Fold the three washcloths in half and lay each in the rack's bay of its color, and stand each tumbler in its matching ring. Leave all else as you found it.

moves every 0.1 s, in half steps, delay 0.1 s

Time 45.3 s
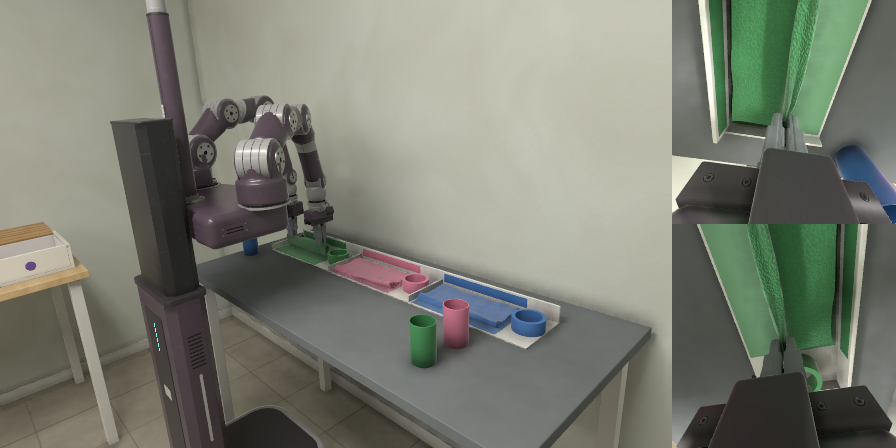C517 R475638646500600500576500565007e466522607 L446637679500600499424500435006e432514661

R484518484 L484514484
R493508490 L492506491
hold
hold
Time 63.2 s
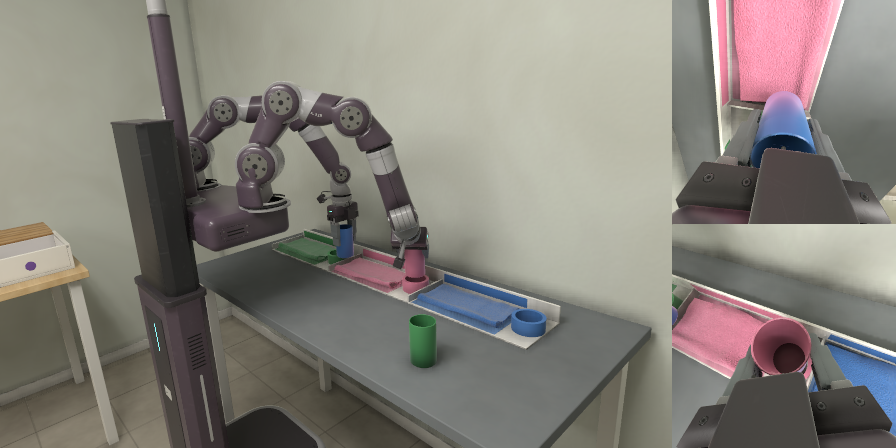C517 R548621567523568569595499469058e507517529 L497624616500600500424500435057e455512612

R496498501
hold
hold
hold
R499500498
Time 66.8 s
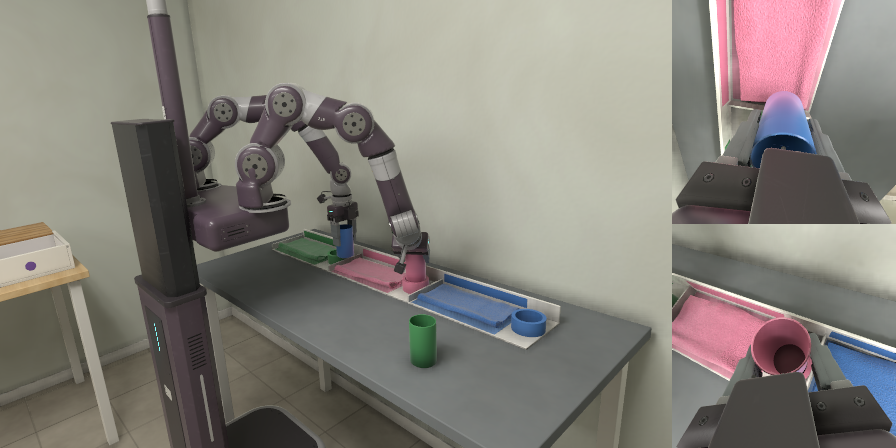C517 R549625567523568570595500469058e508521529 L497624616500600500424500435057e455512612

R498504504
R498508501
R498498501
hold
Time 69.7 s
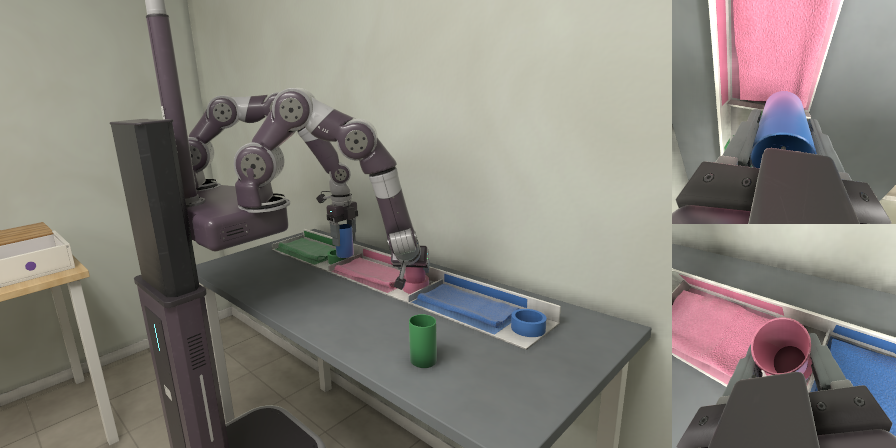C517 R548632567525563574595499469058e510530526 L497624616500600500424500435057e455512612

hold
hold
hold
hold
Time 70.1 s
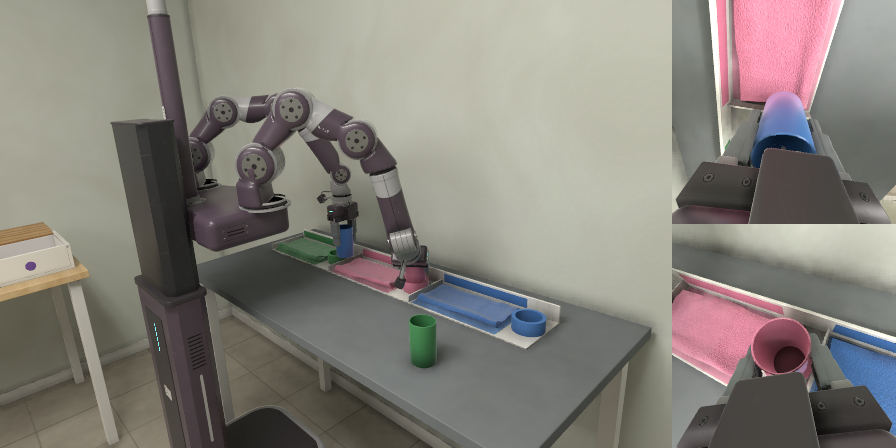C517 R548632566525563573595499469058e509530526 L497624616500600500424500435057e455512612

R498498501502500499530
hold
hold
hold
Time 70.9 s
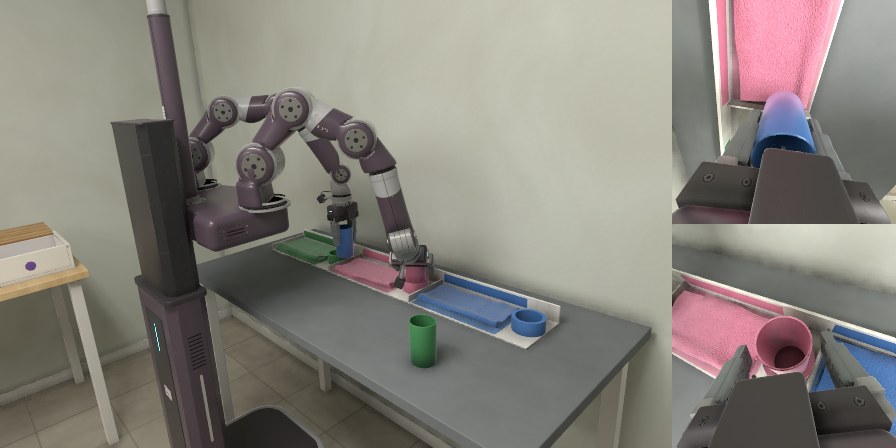C517 R548631566525563574595498469088e509529526 L497624616500600500424500435057e455512612

R484452455497500502504
R483452437491500504500
R483464419485500506500
R483480402477500509500
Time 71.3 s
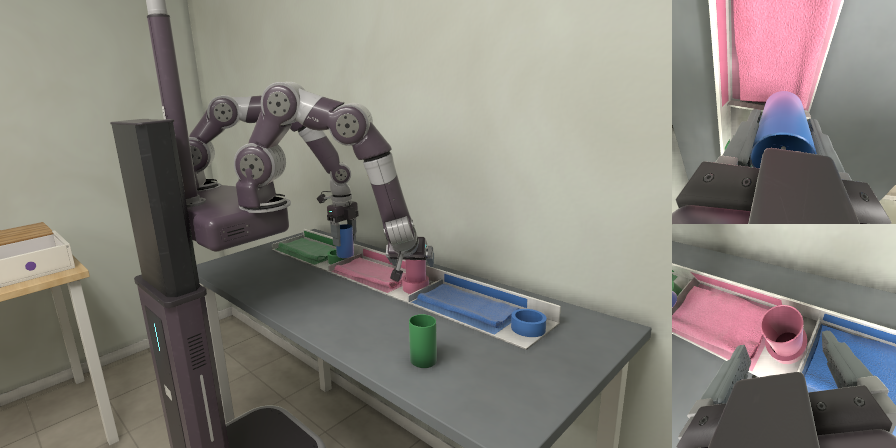C517 R545622555525566571595499468092e506521521 L497624616500600500424500435057e455512612

R482492390469500512500
R485496384465500512500
R485498384463498513500
R486498381463498513500
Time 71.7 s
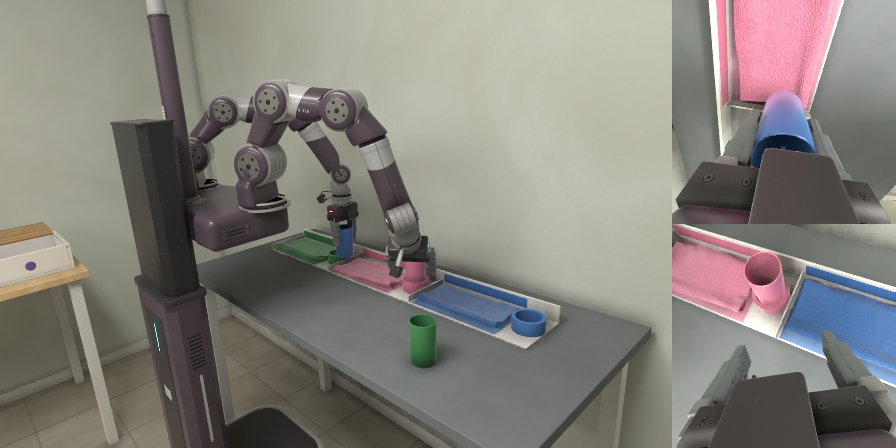C517 R542621532519581555595499468092e502512513 L497624616500600500424500435057e455512612

R486498381463500513500
R484496379462500512500
R484496379462500512500
R484494379463500513500
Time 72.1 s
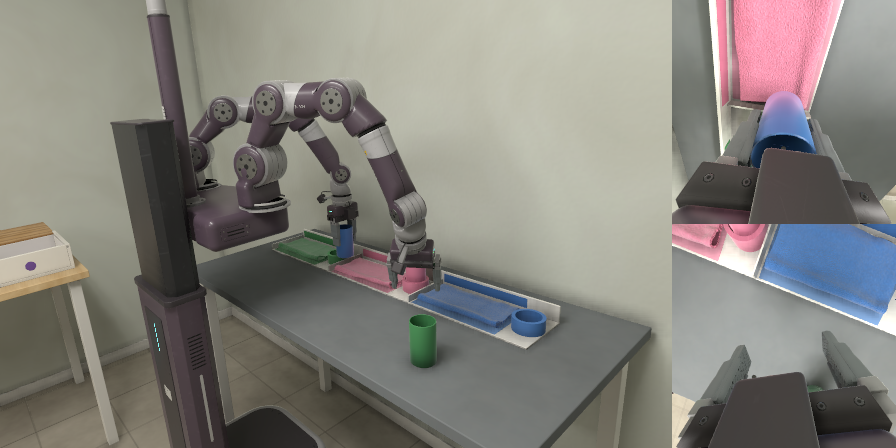C517 R540620507512594533595499469092e501507506 L497624616500600500424500435057e455512612

R484494379463500513500
R485494384464500511500
R488494399468500510500
R490494426476500507500
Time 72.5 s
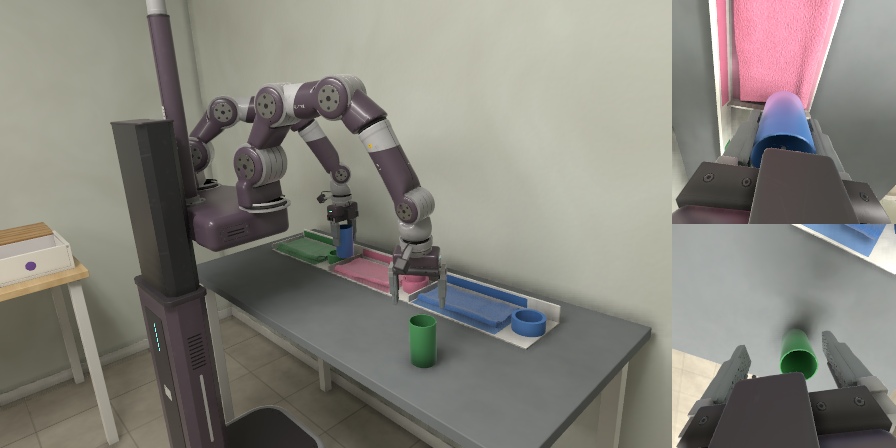C517 R537620483504599510595500469092e500505501 L497624616500600500424500435057e455512612

R492494454483500504500
R497496478
hold
R497498499498500501500
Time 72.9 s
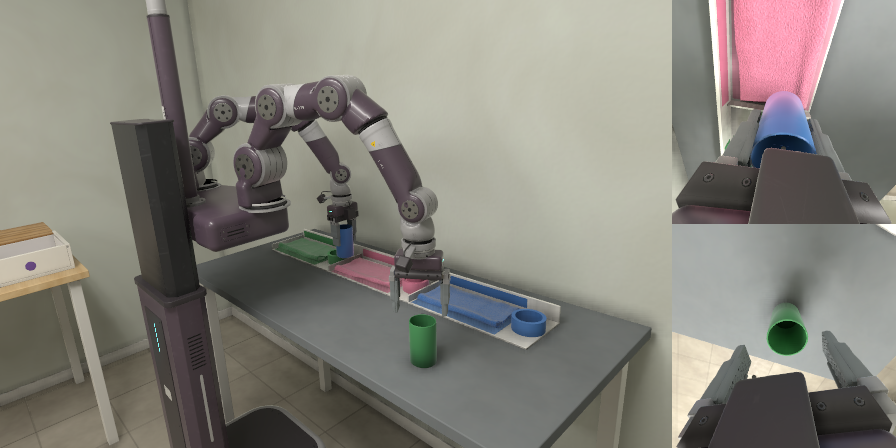C517 R536619475501600501595500469092e500505499 L497624616500600500424500435057e455512612

hold
hold
R501510502
R504526502498500501500
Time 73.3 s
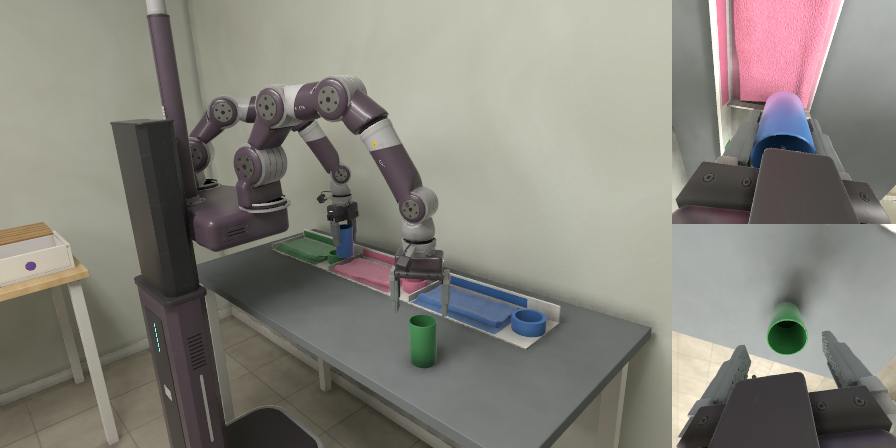C517 R536619475500600501595500469092e500506499 L497624616500600500424500435057e455512612

R504542502
R503550501
R500552500
R500550500
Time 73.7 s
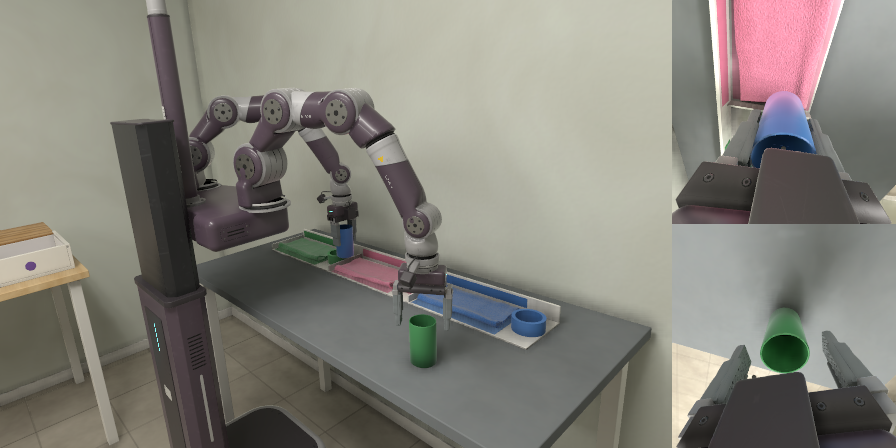C517 R537629475499600500595501469092e504512498 L497624616500600500424500435057e455512612

R498542501
R497530499
R497514499
hold
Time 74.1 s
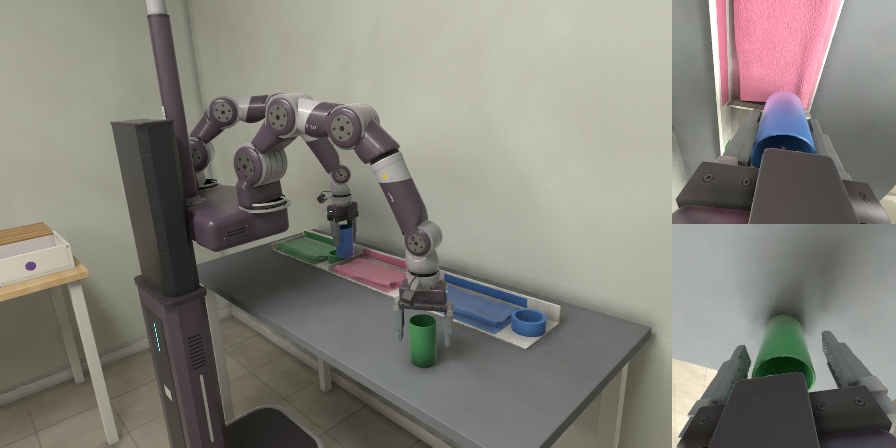C517 R537638475499600500595501469092e506520496 L497624616500600500424500435057e455512612

hold
R498496501499500498460
R498498501500500500460
R497498499500500500460
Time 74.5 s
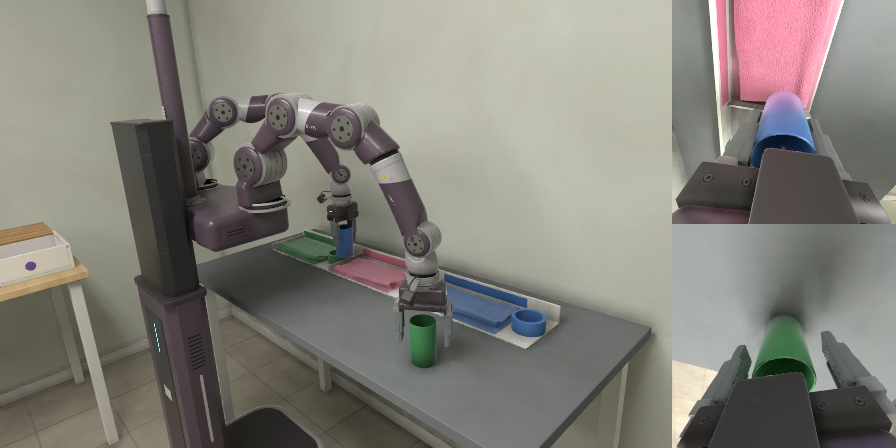C517 R537638475500600500595500469075e506520496 L497624616500600500424500435057e455512612

R497498499500500500488
hold
hold
R496486505 L488498504
R493474515 L475498505
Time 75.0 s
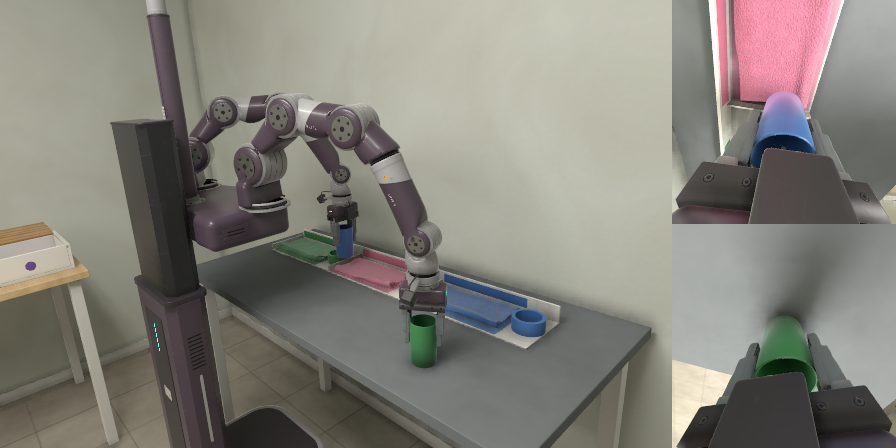C517 R537638475499600500595500469058e506520496 L497624616500600500424500435057e455512612

R486466536 L455498512
R479466561502500499500 L438496519
R473472584 L427496521
R469482599 L424498521
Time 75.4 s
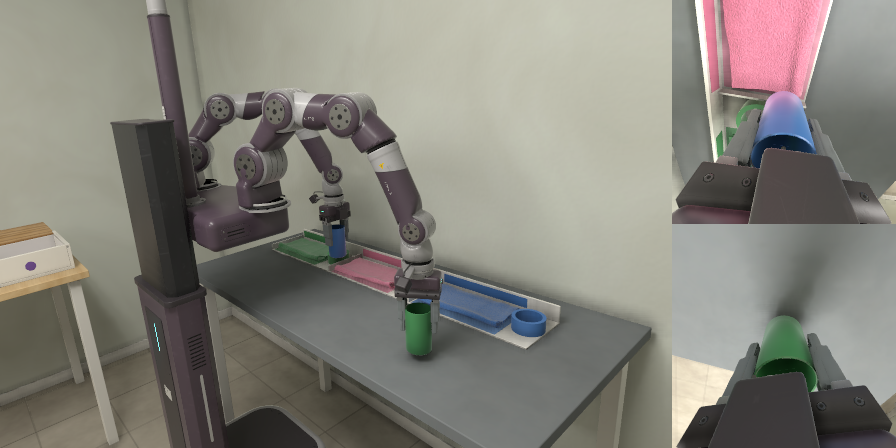C517 R535632482500600500595500469058e505513501 L489624618500600500424500435057e452508613

R466488606 L424500521
R465488607 L424498521
R465488607 L424498521
R466488606 L423498519
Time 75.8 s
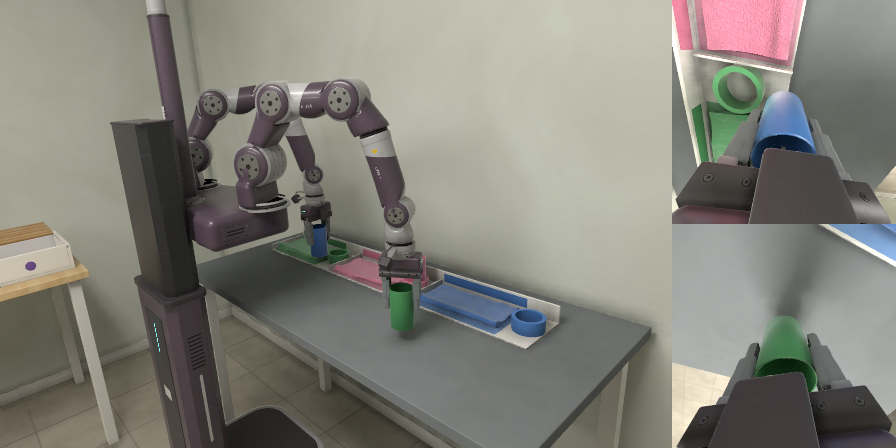C517 R529629504500600499595500469058e504506513 L473624623500600500424500435057e446503617

R466488609 L423498519
R466488609 L423498522
R465488607 L423500522
R468488608 L423500522
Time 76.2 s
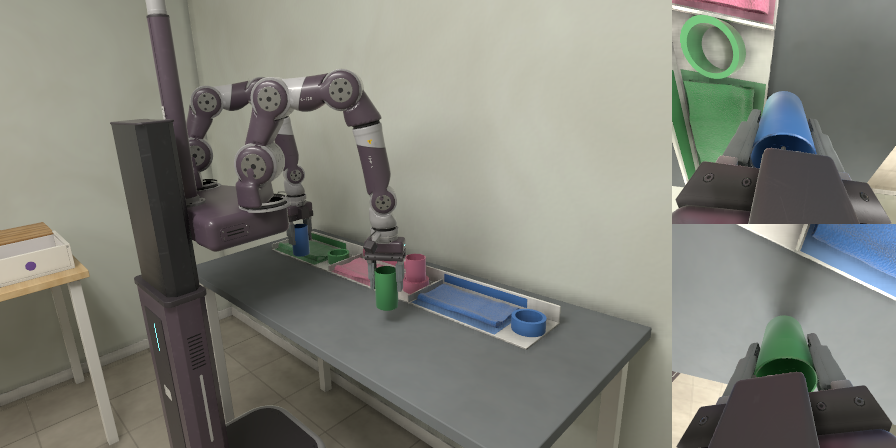C517 R522627526500600499595500469058e502501529 L458624627500600500424500435057e440500621

R466490606 L424498521
R465490607e492494545 L426498520e460494523
R466490609e480492580 L429498520e448498517
R466492609 L437498517
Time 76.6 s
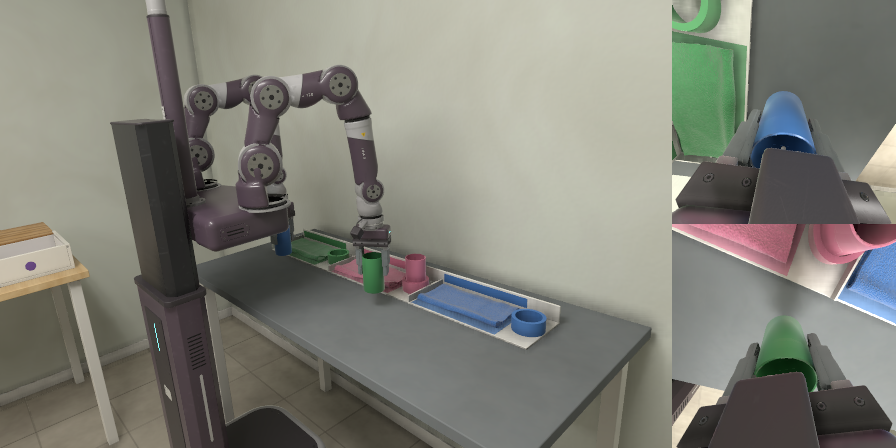C517 R516625548500600500595500469058e499499545 L442624631500600500424500435057e433498626

R469494609 L455498512
R466498609 L474498508
R468500608
R468498608
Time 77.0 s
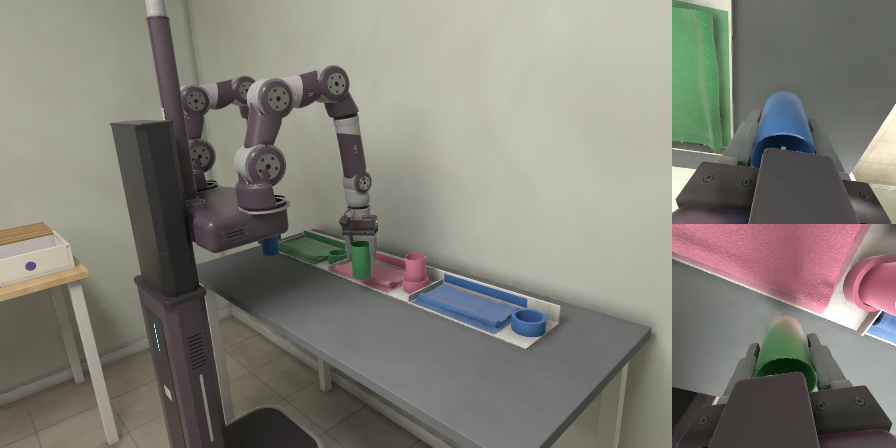C517 R509624571500600499595500469058e493498562 L432624633500600500424500435057e425498629

R468498608 L499498498
R466498609
R468498608
R467496610
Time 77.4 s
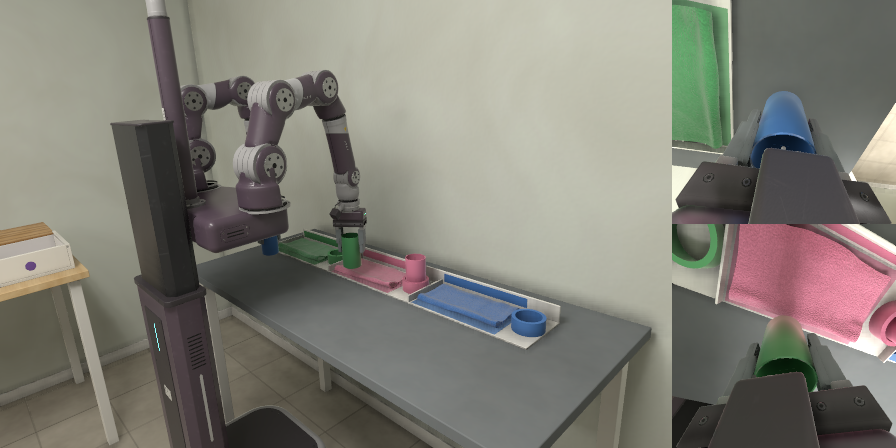C517 R502624593500600499595500469058e486500575 L432624633500600500424500435057e424498628

R469498609
R468498608
R470498604
R471498598502500499500 L499498498
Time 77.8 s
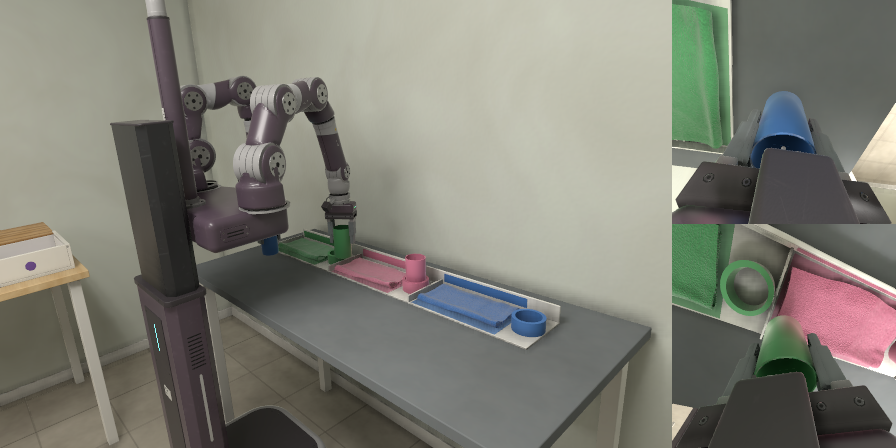C517 R495624616500600499595500469058e479504587 L432624633500600500424500435057e424498628

R478498574
R485498549
R493498522
R497498507
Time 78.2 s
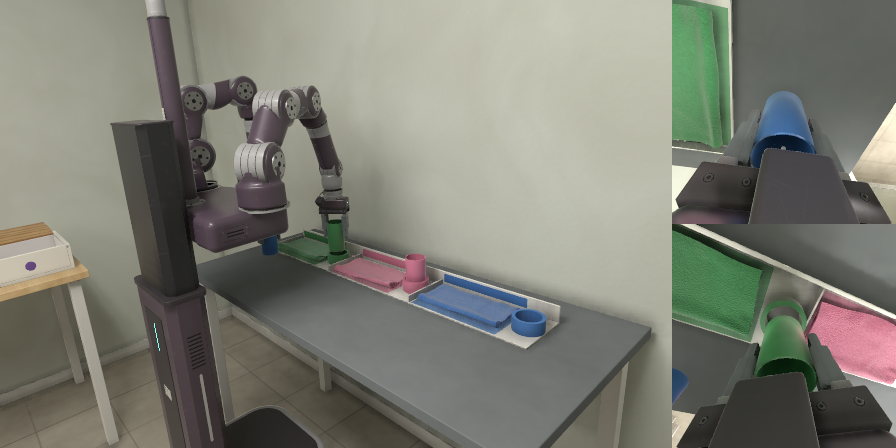C517 R491624632500600499595500469058e474509594 L432624634500600500424500435057e424498628

hold
hold
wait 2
R501498497
R502496496 L501498497
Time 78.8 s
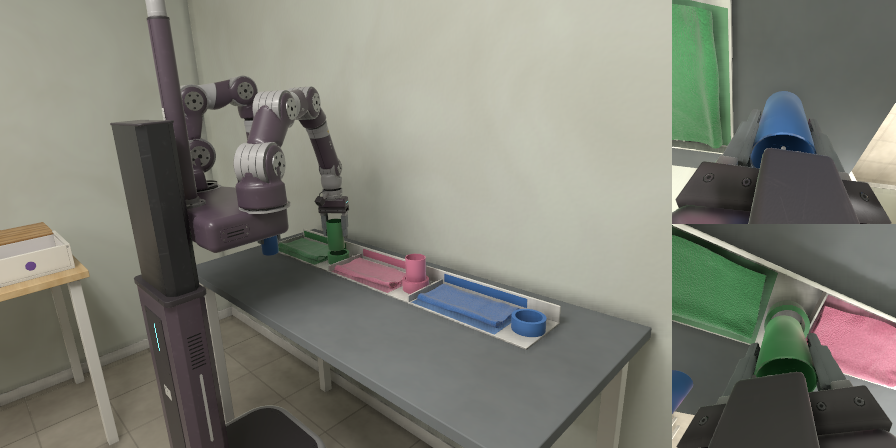C517 R490624633500600500595500469058e474510594 L432624634500600500424500435057e424498628

hold
R501498497
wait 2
R501500497
R501504497
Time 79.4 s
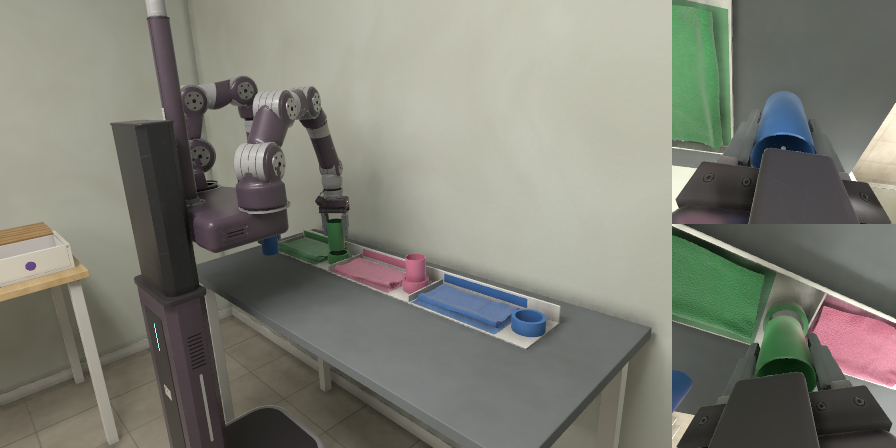C517 R491624633500600500595500469058e474509594 L432624633500600500424500435057e424498628

R503508498
R504510499
R503510498
R501508497
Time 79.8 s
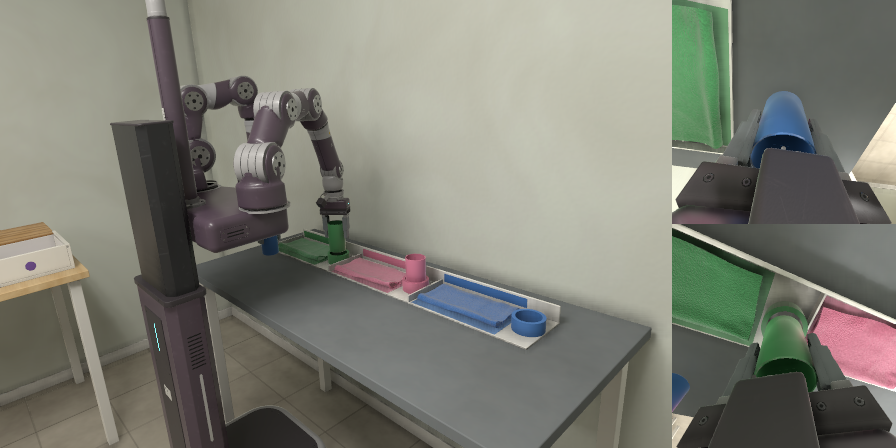C517 R492626633500600500595500469058e475511595 L432624633500600500424500435057e424498628

R499510498
R499510498
R499510498
R499508498
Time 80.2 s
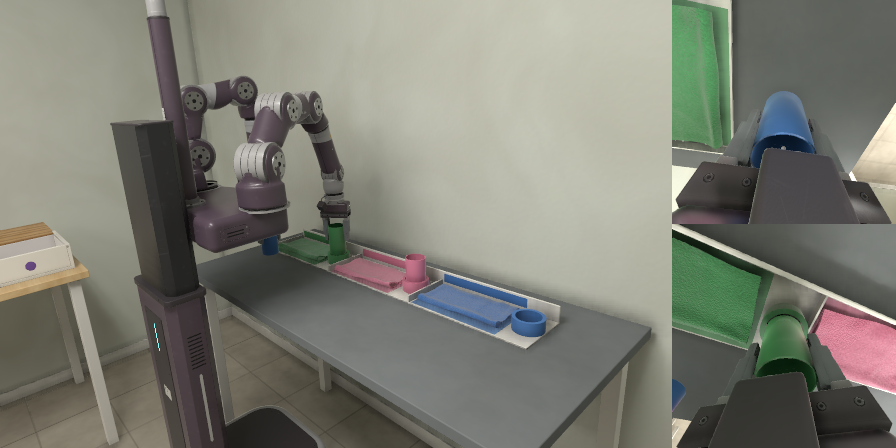C517 R492628632500600500595500469058e476513596 L432624633500600500424500435057e424498628

R499510498
R499510498
R499510498
R499508498
